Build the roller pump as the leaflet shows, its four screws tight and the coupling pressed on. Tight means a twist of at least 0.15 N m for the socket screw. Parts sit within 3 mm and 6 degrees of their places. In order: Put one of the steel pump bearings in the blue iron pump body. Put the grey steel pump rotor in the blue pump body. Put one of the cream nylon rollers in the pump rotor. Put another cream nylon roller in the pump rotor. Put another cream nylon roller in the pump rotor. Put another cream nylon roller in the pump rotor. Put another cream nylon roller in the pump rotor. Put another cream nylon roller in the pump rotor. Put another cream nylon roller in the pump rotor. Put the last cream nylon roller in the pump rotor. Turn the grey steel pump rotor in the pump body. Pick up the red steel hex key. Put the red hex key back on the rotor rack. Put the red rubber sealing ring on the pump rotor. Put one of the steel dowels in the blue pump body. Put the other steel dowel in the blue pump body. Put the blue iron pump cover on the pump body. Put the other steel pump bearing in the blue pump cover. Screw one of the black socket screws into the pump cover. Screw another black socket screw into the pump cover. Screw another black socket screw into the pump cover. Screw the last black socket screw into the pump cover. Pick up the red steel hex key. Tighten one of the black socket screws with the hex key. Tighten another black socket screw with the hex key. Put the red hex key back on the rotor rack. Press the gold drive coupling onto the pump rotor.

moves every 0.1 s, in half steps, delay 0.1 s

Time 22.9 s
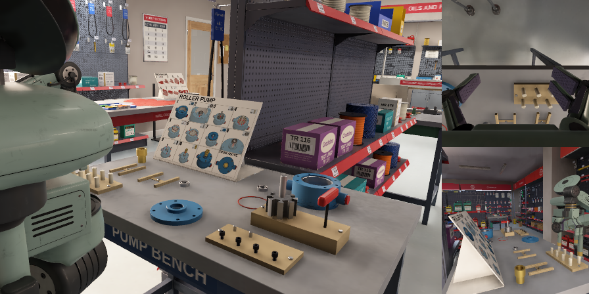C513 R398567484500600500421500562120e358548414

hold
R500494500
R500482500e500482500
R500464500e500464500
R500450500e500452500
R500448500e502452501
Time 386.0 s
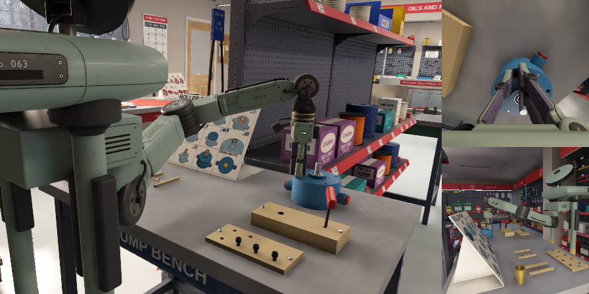C513 R560570498500600500531500595010e473536500

R500502500500606500500e495488496
R500502500502608501500
R500502500502608501500e503512503
R500502500500608500500e500498500
R499502502499608502500e499488498
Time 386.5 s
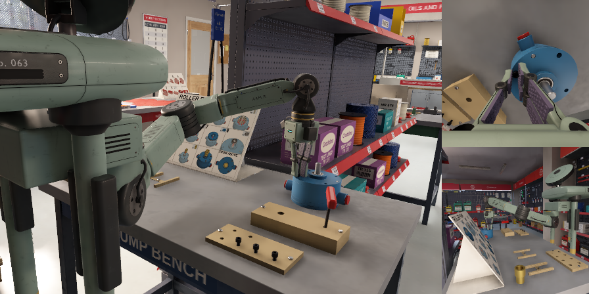C513 R560570498501600500596499527010e473535500

R499502502499606502500
R500502500502608501500e503512503
R500502500502608501500e498498499
R500502500500606500500e497488497
R500502500500596500500
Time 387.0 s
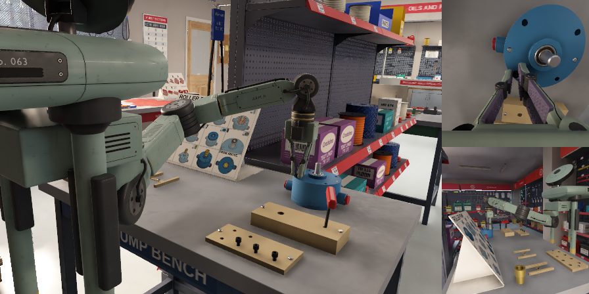C513 R560570498500600500576500435010e473535500

R500502500500584500500e502506501
R500502500502564501500
R500502500502544501500
R500502500502524501500
hold
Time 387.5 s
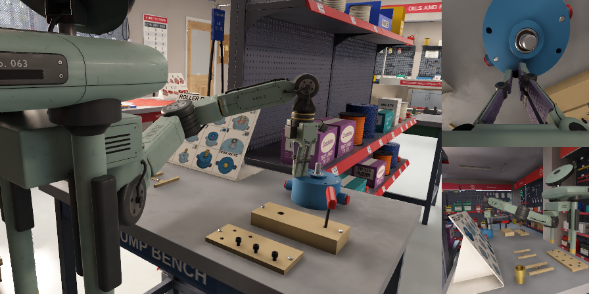C513 R560570498500600500534500406010e473536500

hold
R500502500500500500509
hold
R500502500500498500514
R500502500500498500504
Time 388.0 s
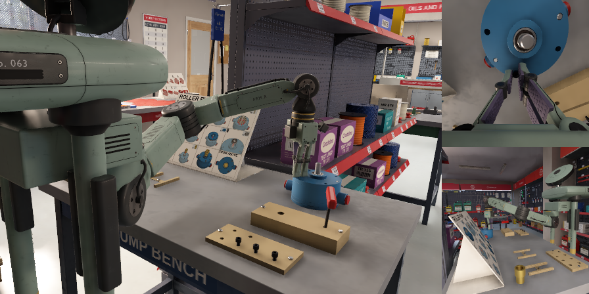C513 R560570498500600500533500406014e473536500

R501502498500498500504
hold
R498500499
hold
hold
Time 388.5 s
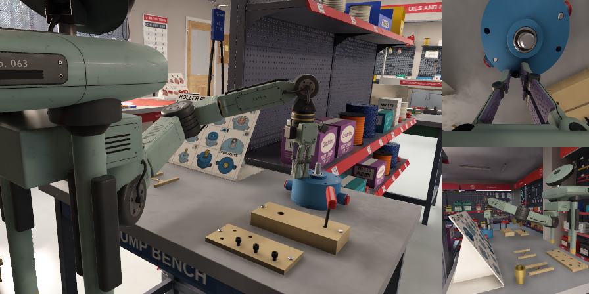C513 R560571497500600500534500406019e473537501

hold
R500498500500486500500
R500498500500468500500
R500500500500446500500e499488498
R500500500500426500500
R500500500500410500500e495482496
